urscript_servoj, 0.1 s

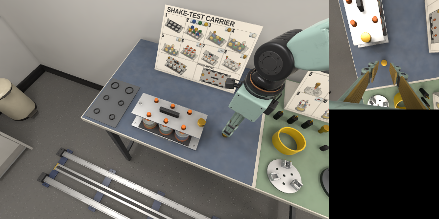R joints 34 30 113 0 38 -17, 593 -386 88, -1 0 -100, -30 -95 0, 44. Torso joints 59. Base. Camera 713 -27 680, 20 -47 -86, -92 -39 0
servoj([0.6012, 0.5234, 1.9660, -0.0008, 0.6589, -0.2948])
rq_move(191)
set_torso([0.059])
set_base([0.000, 0.000, 0.0000])

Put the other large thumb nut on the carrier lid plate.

servoj([0.6017, 0.5390, 1.9860, 0.0027, 0.6112, -0.3417])
